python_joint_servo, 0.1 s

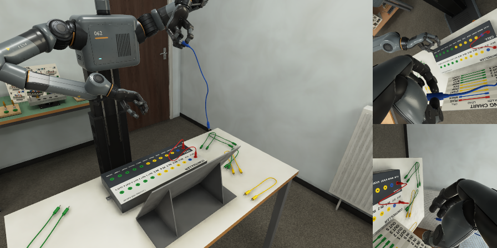R joints 37 74 -86 139 -11 -19 -1, 379 -22 333, 70 25 -67, -34 94 0, 35, tips 16 21 124, 26 72 124, 6 72 124, -13 40 67. L joints 114 78 -95 100 -52 73 58, 524 116 635, 68 -10 -73, 69 45 57, 1, tips 17 -33 108, 25 -55 109, 6 -45 65, -13 -42 58. Torso joints 902. Base. Camera 1216 -447 763, -68 57 -46, 63 77 2
right.servo_j([0.642, 1.297, -1.509, 2.432, -0.186, -0.334, -0.013])
right.gripper.move(0.035)
right.move_thumb(0.016, 0.021, 0.124)
right.move_index(0.026, 0.072, 0.124)
right.move_middle(0.006, 0.072, 0.124)
right.move_ring(-0.013, 0.040, 0.067)
left.servo_j([1.989, 1.362, -1.659, 1.752, -0.908, 1.269, 1.011])
left.gripper.move(0.001)
left.move_thumb(0.017, -0.033, 0.108)
left.move_index(0.025, -0.055, 0.109)
left.move_middle(0.006, -0.045, 0.065)
left.move_ring(-0.013, -0.042, 0.058)
torso.move(0.902)
base.move(0.000, 0.000, 0.000)

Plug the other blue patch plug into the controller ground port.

right.servo_j([0.642, 1.297, -1.509, 2.431, -0.185, -0.333, -0.013])
right.move_ring(-0.013, 0.041, 0.067)
left.servo_j([1.987, 1.333, -1.654, 1.731, -0.867, 1.227, 1.140])
left.gripper.move(0.000)
left.move_thumb(0.018, -0.037, 0.106)
left.move_index(0.025, -0.052, 0.107)
